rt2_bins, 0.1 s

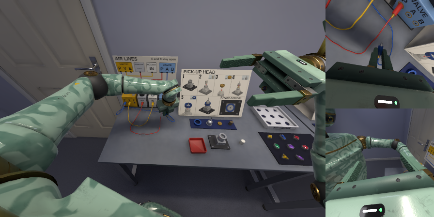R 396 -45 452, -43 90 -7, 89 44 11, 110. L 560 169 88, 15 15 -98, 71 -70 0, 12. Base. Camera 152 29 569, 65 25 -71, 36 -93 0

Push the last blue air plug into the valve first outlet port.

0 128 128 128 128 128 128 0 133 129 125 127 128 107 255 128 128 128
